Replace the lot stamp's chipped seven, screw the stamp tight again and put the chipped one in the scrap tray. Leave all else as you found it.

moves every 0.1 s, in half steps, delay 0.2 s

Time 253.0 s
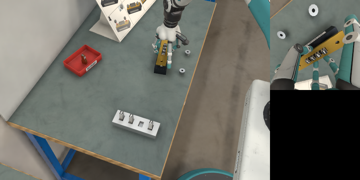C552 R532712473494600502403494524049t500477647i607465634m520531651r481532651l390464632e563575408

R502500498
R502502496
R500500496
R500500496
R500502498
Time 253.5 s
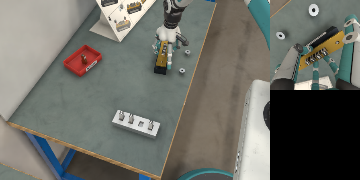C552 R532713473494600502403494524049t500477647i607465634m520531651r481532651l390464632e563575408

R500502498
R502502498
R502500498
R502500498t500502499
R502500498t500503498
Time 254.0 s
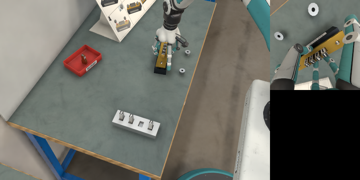C552 R532715473494600502403494524049t500477647i607465634m520531651r481532651l390464632e562577409

R502500498t500504497
Rt500508496
R504498498t500512495
R504500498t500515494
hold
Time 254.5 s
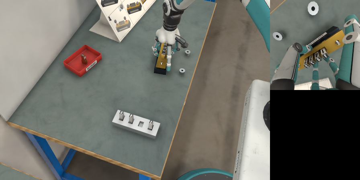C552 R532716473494600502403494524048t500474647i607465634m520529651r481530650l390464632e562577409

R502496498t500504499
Rt500506498
Rt500508497
Rt500512496
Rt500515494
